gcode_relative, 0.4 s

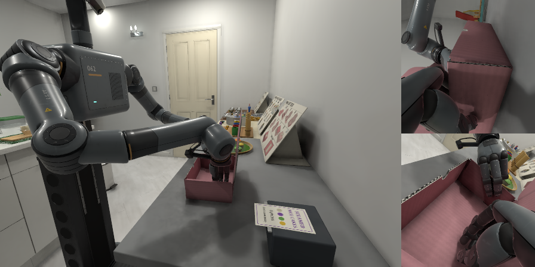R 554 -41 20, 0 0 -100, -4 100 0, 6, tips 17 36 124, 25 59 125, 6 58 125, -14 58 121. L 549 123 43, 78 -22 -58, -2 93 -38, 5, tips 17 -38 122, 24 -57 123, 6 -62 124, -14 -43 57. Base. Camera 637 -622 362, -23 94 -25, 97 23 -2

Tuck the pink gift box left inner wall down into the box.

T1 G91 G1 X0.0 Y0.0 Z0.0 A0.0 B0.0 C0.0 S11.4
T1 M100 (thumb) 0.4 1.3 0.5
T2 G91 G1 X1.6 Y-2.5 Z-3.1 A14.0 B-0.5 C-0.3 S0.4
